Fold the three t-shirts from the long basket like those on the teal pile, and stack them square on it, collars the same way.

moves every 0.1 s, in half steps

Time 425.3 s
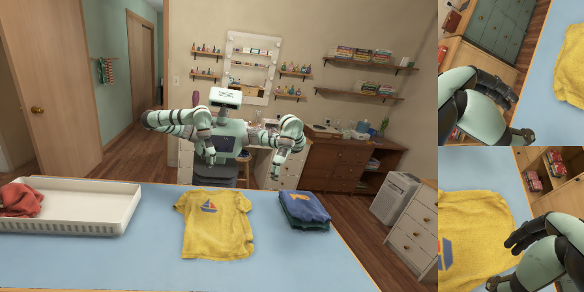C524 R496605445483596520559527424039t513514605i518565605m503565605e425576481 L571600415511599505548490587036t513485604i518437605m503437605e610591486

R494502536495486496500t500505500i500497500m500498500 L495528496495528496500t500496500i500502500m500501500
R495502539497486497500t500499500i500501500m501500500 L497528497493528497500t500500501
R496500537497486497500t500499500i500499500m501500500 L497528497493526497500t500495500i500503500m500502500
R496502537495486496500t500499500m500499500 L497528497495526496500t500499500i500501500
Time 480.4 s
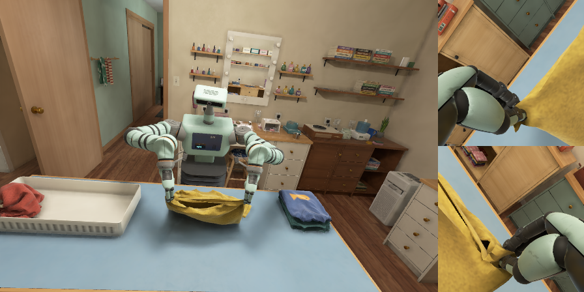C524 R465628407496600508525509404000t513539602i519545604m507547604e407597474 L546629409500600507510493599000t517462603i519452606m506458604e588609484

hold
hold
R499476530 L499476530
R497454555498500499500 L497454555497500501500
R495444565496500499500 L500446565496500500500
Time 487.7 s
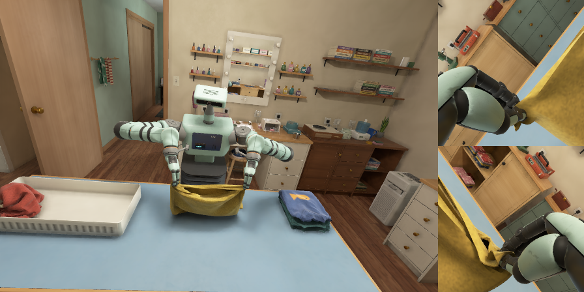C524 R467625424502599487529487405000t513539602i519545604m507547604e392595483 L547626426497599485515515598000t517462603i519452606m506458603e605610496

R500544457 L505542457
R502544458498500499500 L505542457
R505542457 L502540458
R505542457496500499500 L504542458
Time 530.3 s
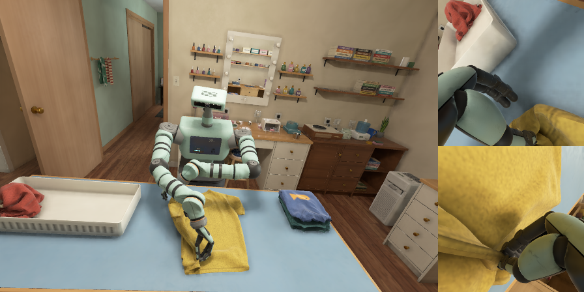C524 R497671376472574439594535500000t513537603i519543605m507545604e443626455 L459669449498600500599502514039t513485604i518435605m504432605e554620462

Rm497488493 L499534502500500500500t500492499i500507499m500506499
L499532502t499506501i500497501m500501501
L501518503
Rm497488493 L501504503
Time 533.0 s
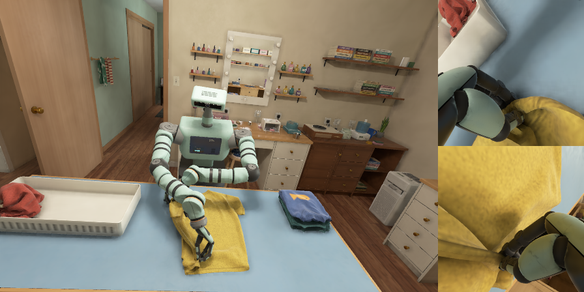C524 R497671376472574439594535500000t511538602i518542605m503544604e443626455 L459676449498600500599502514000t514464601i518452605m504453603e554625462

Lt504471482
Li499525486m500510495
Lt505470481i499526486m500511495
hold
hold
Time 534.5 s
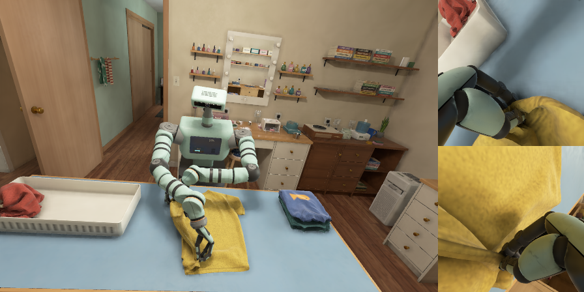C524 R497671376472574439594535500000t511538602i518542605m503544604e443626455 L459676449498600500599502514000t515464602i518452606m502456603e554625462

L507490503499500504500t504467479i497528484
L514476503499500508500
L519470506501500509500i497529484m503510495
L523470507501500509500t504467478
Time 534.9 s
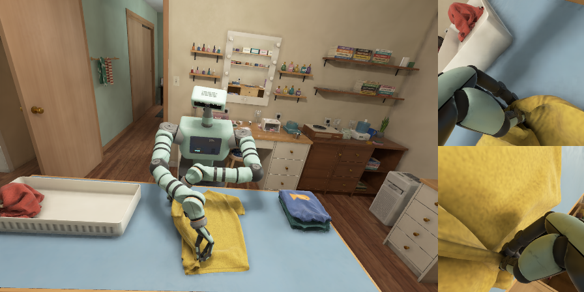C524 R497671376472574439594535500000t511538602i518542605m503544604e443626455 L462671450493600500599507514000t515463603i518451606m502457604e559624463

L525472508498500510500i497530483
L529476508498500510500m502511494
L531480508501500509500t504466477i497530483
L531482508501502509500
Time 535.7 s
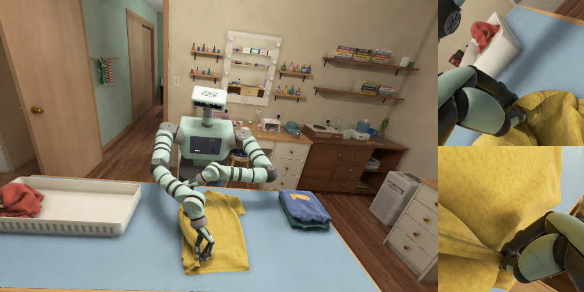C524 R497671376472574439594535500000t511538602i518542605m503544604e443626455 L475665452478597498597522514000t517463603i519452606m507456604e578627468

L529504508500500511500
L529506508500500511500
L527510507499500508500
L525514508499500508500
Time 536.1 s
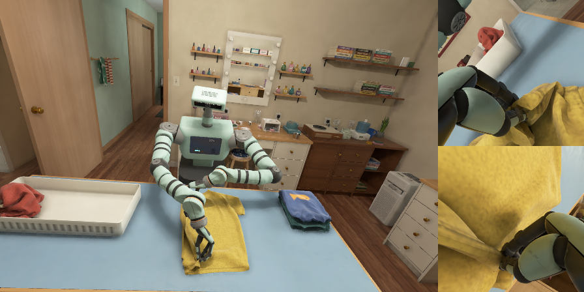C524 R497671376472574439594535500000t511538602i518542605m503544604e443626455 L481668454470595498594530513000t517463603i519452606m507456604e587631473

L520516508500500511500
L517516507500500511500
L511510504
hold
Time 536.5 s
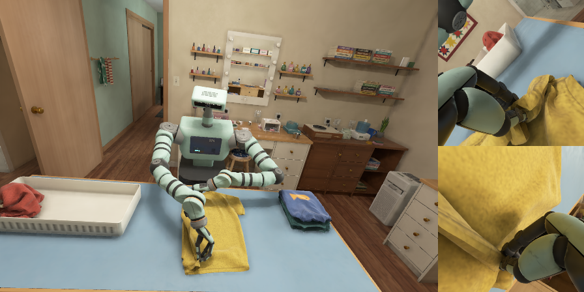C524 R497671376472574439594535500000t511538602i518542605m503544604e443626455 L485671454465593498593535513000t517463603i519452606m507456604e592635478

L499498502500500500500
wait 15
L499498504
hold
hold
hold
hold
Rt506530480i497477486m501489494 Lt502469481i497528485m497510494
Rt504517492i498488494m501496498 Lt499483491i498517492m498505496
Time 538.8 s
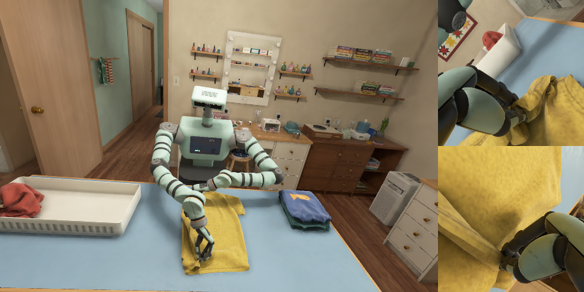C524 R497671376472574439594535500000t512537603i518542605m504544604e443626455 L485671454465593498593535514000t516463603i519452606m505456604e592635478

Rt502499500i499502499m499502500 Lt497501500i499503498m499496500
Rt500492502i499507500m498505501 Lt496508502i498498499m501493502
Rt501491502i499507500m499505501 Lt495509502m500493502
Rt501491502i499505500 Lt496509502i497497500m500495501
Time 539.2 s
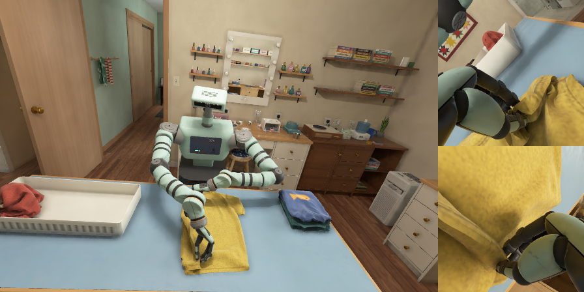C524 R497671376472574439594535500004t512532604i518548605m504549605e443626455 L485671454464593498593535514006t513469604i518451605m504451605e592635478

Rt501497500i499502500m500501500 Lt499504500i499499500m500498500
Lt500500499m500501500
Rt500498500i500503500m500503500 Lt501503500i501496500m500497500
hold
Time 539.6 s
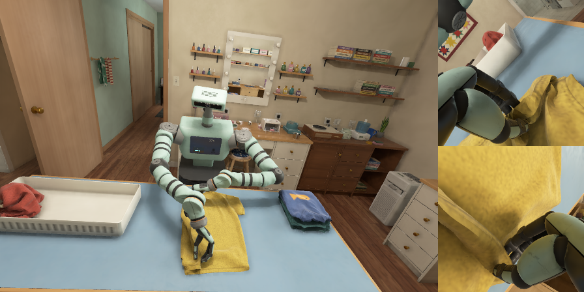C524 R497671376472574439594535500011t513528604i517551605m503551605e443626455 L485671454464593498593535514014t512474605i517448605m504448606e592635478

hold
hold
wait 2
Rt500496500i500503500m500504500 Lt500504500i500496500m500496500
Lt500505500i500495500m500495500
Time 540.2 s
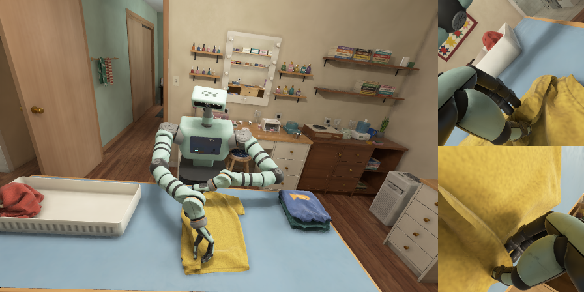C524 R497671376472574439594535500017t513525605i517554605m503555605e443626455 L485671454464593498593535514022t513478605i518443605m504444606e592635478

Rm500503500
hold
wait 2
Rt500496500i500504500m500503500 Lt500504500i500496500m500496500
Lt500505500m500495500
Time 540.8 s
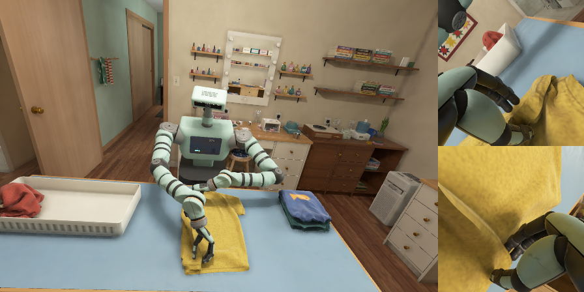C524 R497671376472574439594535500024t512521605i518558605m503558605e443626455 L485671454464593498593535514031t512482605i518439605m504439606e592635478

Rt500497500m500503500 Li500496500
hold
hold
hold
R499488508 L501488503
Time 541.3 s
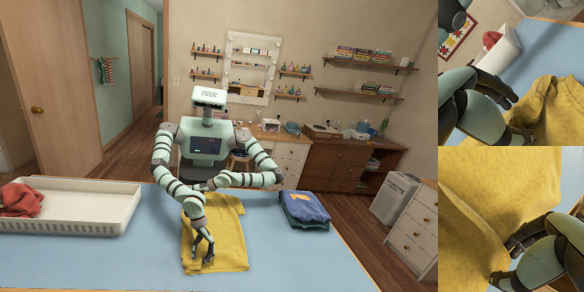C524 R497670376472574439594535500028t512519605i518560605m503560605e443626455 L485671454464593498593535514037t512485605i518436605m504436606e592635478

R503472514 L506474502500500496500
R503462519 L509464504500500494500
R501462518 L511460504501502492500
R503462519 L512460503501502492500
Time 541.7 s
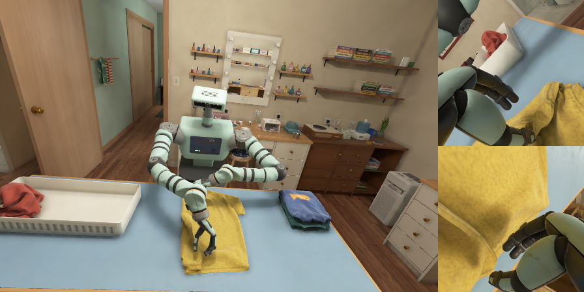C524 R498663380472574439594535500028t512519605i518560605m503560605e440623454 L487663455469595498594531513037t512485605i518436605m504436606e593628476

R503460519 L510462502500500494500
R495458524503506497500 L515460500501494492500
R481454531506518490500 L525456497504486489500
R472450536509524484500t500499500i500501500m500501500 L530456495504480489500
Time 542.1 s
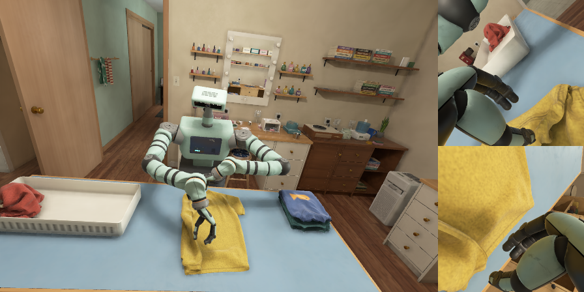C524 R496654385471577444595530493028t512519605i518560605m503560605e434620453 L493655454476597498595524521037t512485605i518436605m504436606e596619476

R469448539511524483500e451480498 L531456493504478489500
R469450539511526483500m500501500 L531456493505478487500
R470450537511526483500t500499500 L532456491505476487500
R471450536511526483500t500498500i500501500m500501500 L532456491505476487500
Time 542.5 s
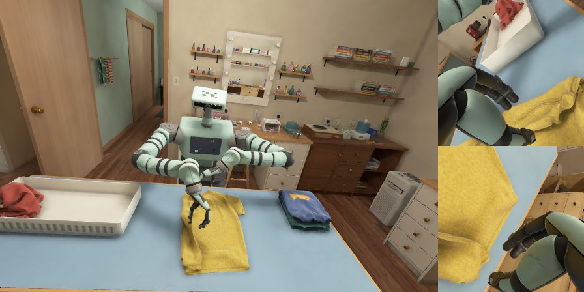C524 R490644395472585455595519476030t512518605i518561605m503561605e423616453 L501646452485599499591514538037t512485605i518436605m504436606e599607477

R470450537511526483500 L531456493507478488500
R469448539509526484500m500501500 L531456493507478488500
R470448537509526484500 L533456492505478487500
R470448537511524483500i500501500m500501500 L533456494505478487500
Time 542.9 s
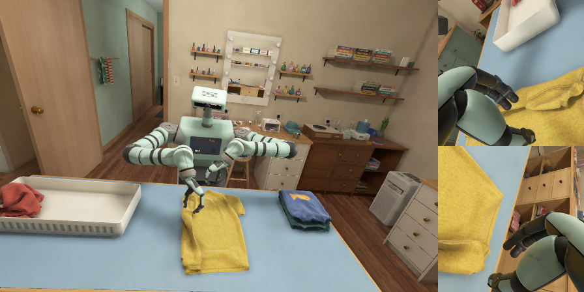C524 R484634404476591466591509459033t512517605i518562605m503562605e413611455 L510636450494600502584504554037t512485605i518436605m504436606e601596481

R470448537511524483500 L531456493504478489500
R470448537511526483500t500499500i500501500m500501500 L533456492503478488500
R469450539511526483500 L534456490505478487500
R469452544512526487500 L533454494506476490500
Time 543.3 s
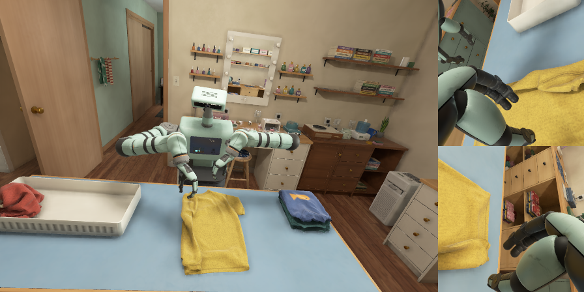C524 R478623413482596477582502442034t512516605i518563605m503563605e404604459 L518627448502600505573495568037t512485605i518436605m504436606e602586484

R472456549514526493500 L530454501506476491500
R471456555517524496500i500501500 L530454506505476493500
R472456558516524498500t501499500 L532454506506476496500
R472454558516526498500 L531454508506478496500
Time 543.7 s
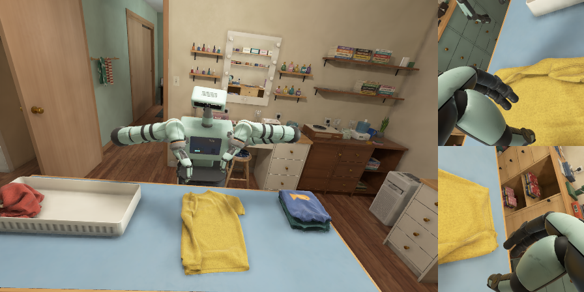C524 R472614426482598491569506428035t513516605i518564605m503563605e398594463 L526617449505599510559489580037t512485605i518436605m504436606e603578490

R471454555518526499500 L529454508506478496500
R471454555518526499500m500501500 L529452508506476496500
R471456555516526498500 L531452508506476496500
R470456557516526498500 L531454508506476496500
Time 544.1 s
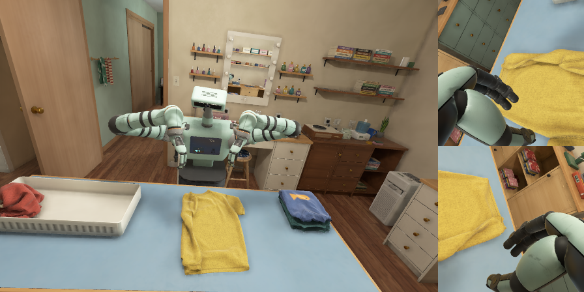C524 R466605438484599506554514417036t513515605i518564605m503564605e393582470 L533607452505599516543483589037t512485605i518436605m504436606e604572495

R472454558519524497500 L532454506506476496500
R472454558519524497500 L530454506506476496500
R470456557516526498500 L530454506506476496500
R478464543513520499500 L524464505503482497500
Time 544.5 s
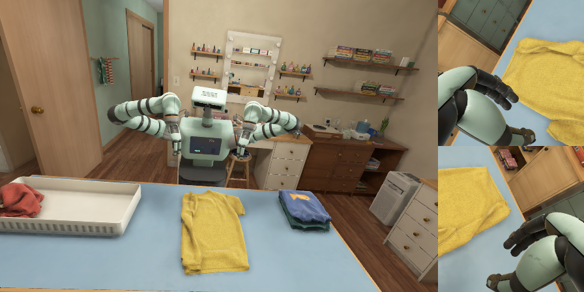C524 R461596451489597520538523411036t513515605i518564605m503564605e389573478 L540598453504598521526479594037t512485605i518436605m504436606e604567500

R491480522 L511482504
R498494506
hold
hold
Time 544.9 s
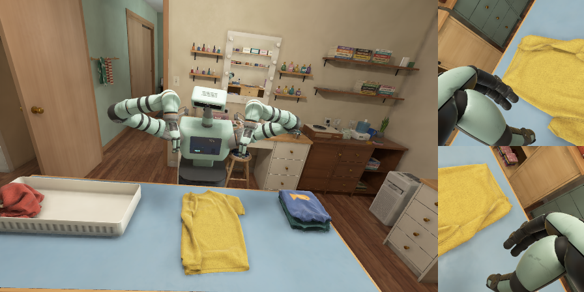C524 R460594452489597523537525410036t513515605i518564605m503564605e389571480 L541597453504598522524478595037t512485605i518436605m504436606e604567501

hold
R500496504
R503496503 L499496504
hold
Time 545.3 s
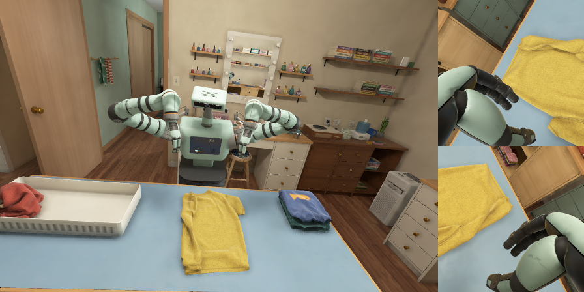C524 R461594453489597523537525410036t513515605i518564605m503564605e389571480 L541596454504598521524478595037t512485605i518436605m504436606e604566501

hold
hold
hold
R529514509497488497500 L507514473494512498500t500499500i500501500m500501500
R558534512495474496500 L515532441489524496500i500502500m500502500
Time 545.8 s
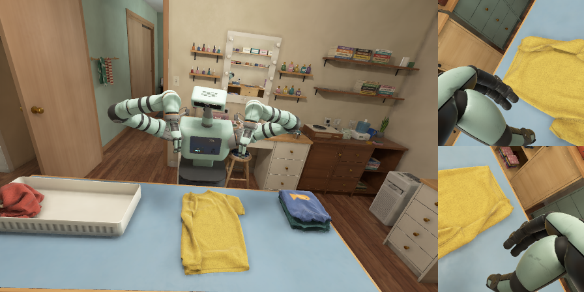C524 R463596453489597521540524412036t513515605i518564605m503564605e390572478 L541598451506598520528480594037t512485605i518436605m504436606e605568500

R567540510495468496500 L521540431486528497500
R569540511495468496500 L522538429484528496500t500498500i500501500
R568538512494468493500 L521536433483528495500i500501500
R568538514494468493500 L517536436483530495500m500501500
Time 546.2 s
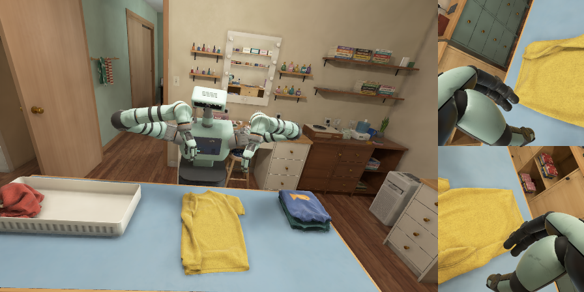C524 R478606454487598515561520423036t513515605i518564605m503564605e398577469 L546607433512599507547488588034t513484605i518438605m504437606e606577494

R567540516494468493500e547546454 L517538436483530495500i500501500
R568540514494468493500 L521540433482528497500t500499500e504542480
R567538510496468494500e551552460 L520540430484528498500i500501500m500501500
R566536512494470493500m500499500 L518536434484528496500t500498500
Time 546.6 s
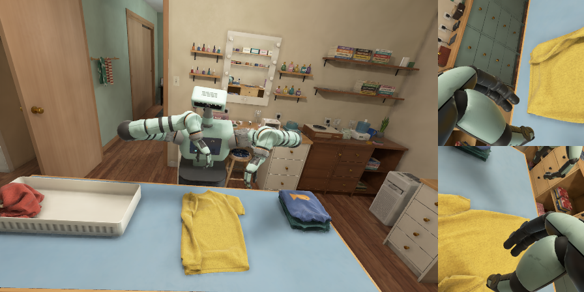C524 R492615456488599508579514440036t513515605i518564605m503564605e408586460 L550615417514599493565496576032t513483605i518439605m504438606e607586490

R566542514494470493500 L520542435483528495500i500502500m500502500
R564540513494468493500 L516538433483530495500
R560544511496470494500 L506546447486526497500
R558546511498474495500 L496552457490524498500
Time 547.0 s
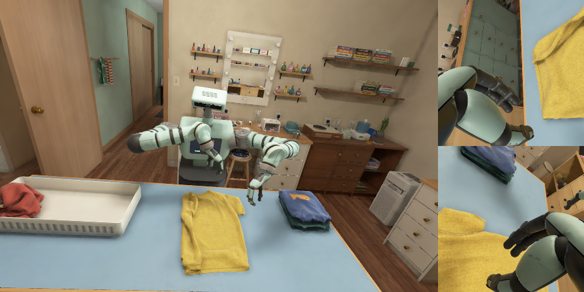C524 R507625458491600502591509460036t513515605i518564605m503563605e420598454 L552625402514597479580501560028t513481605i518440605m504440606e605596484

R556548512500476496500 L492552462491524496500
R554550511500474496500 L492552462491522496500
R555550509498474495500e549570496 L491552464491522496500
R555550509498476495500 L491554464493524497500
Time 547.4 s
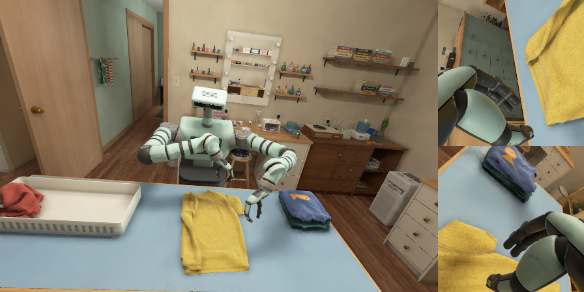C524 R519636459493600500598507479036t513515605i518564605m503563605e431610452 L550637392512595471589502545028t513481605i518441605m504440606e601605479

R555550509500476496500 L493554465493522497500
R553550508500474496500 L493552465491522496500
R555550509498474495500 L491550464491522496500
R555550507498476495500 L491550464493522497500
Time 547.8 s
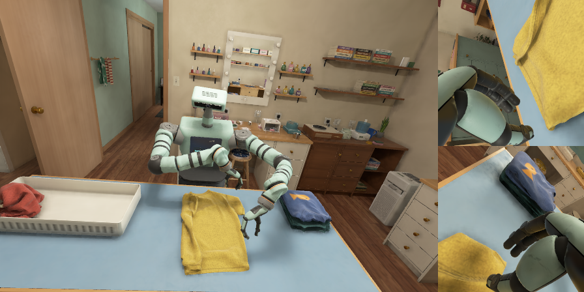C524 R532648460496600499600504498036t513515605i518564605m503563605e443622454 L548650383508593464596502528028t513481605i518441605m504440606e594615474

R555550507498476495500 L492552462493524497500
R551546508498476495500 L491548464493522497500
R528526505 L493526480494512498500
R506508502499496497500
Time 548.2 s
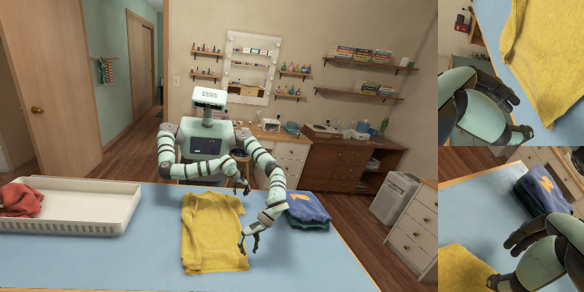C524 R543658461499600498599501514036t513515605i518564605m503563605e452629457 L546660375504592460599502513028t513481605i518441605m504440606e584621469

R499498504
hold
hold
L499498502
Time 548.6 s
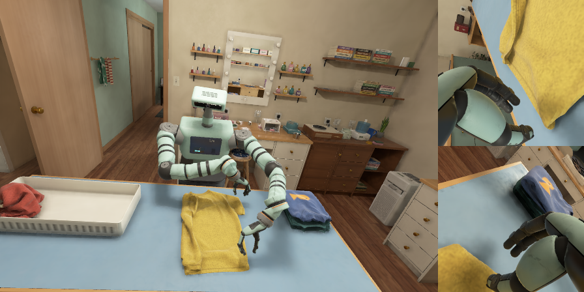C524 R543658461500600498599500514036t513515605i518564605m503563605e452630457 L546660375504591459599502513028t513481605i518441605m504440606e584621469

R496498499
R494498498
hold
hold
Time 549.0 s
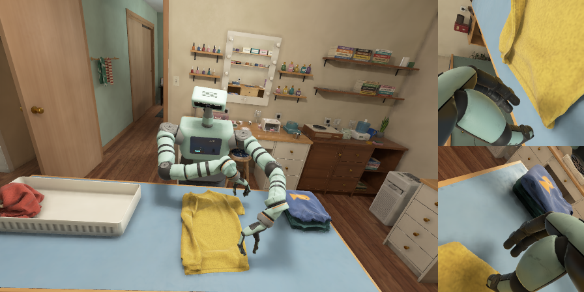C524 R542658461500600498599500514036t513515605i518564605m503563605e451630457 L546660375504591459599502513028t513481605i518441605m504440606e584621469

hold
Re498480495
Re493448486
Re492430484
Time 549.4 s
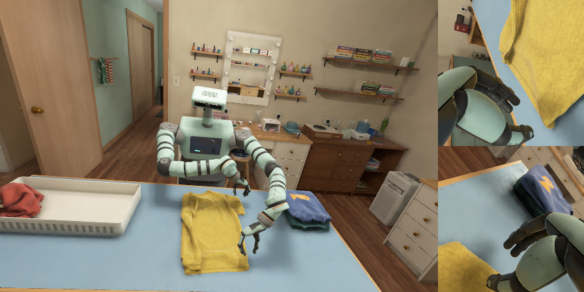C524 R542658461500600498599501515036t513515605i518564605m503563605e450624456 L546660375504591459599502513028t513481605i518441605m504440606e583621469

Re494428487
Re499444493
hold
hold
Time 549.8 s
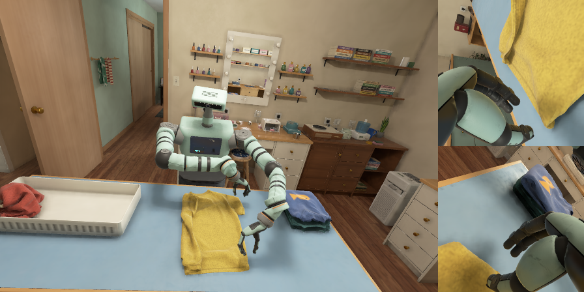C524 R542658461500600498599501514036t513515605i518564605m503563605e449612454 L546660375504591459599502513028t513481605i518441605m504440606e584621469

R499514502 L497510503
R500530504 L497524503
R500536504 L497530503
R500536504 L496530505
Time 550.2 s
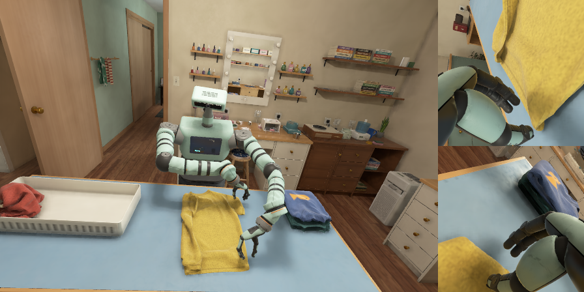C524 R543665461500600498599501514036t513515605i518564605m503563605e450616454 L546666375504591459599502513028t513481605i518441605m504440606e583624469

R500534504 L496530505
R499534504500500500500 L496530505498500499500
R499536502 L496528505
R501534503 L497526503e484508496
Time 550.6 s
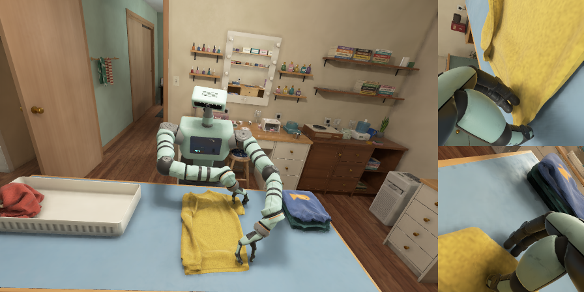C524 R543674461499600498599501515036t513515605i518564605m503563605e451622455 L545673375504591459599502513028t513481605i518441605m504440606e582628469

R500518504 L497516503
R497502501500500500500
Rt500501500 L499506502501500498500
Li501498501
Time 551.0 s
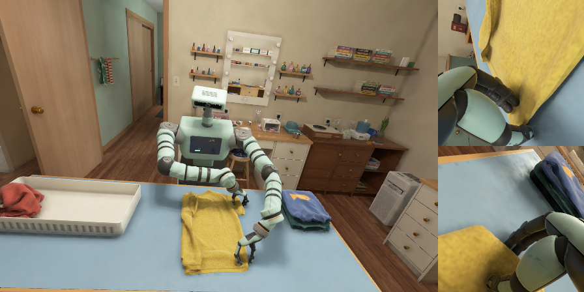C524 R543675461499600499599501515036t512515604i518564605m503563605e451623456 L545674375504591458599502513027t513481605i517442605m504440606e581628469

L501504503
Li501497501
hold
Rt500503500i500498500m500497500 Lt500497499i501501500m500503499
Rt501507499i500496499m500497499 Lt500493498i501503499m500502499
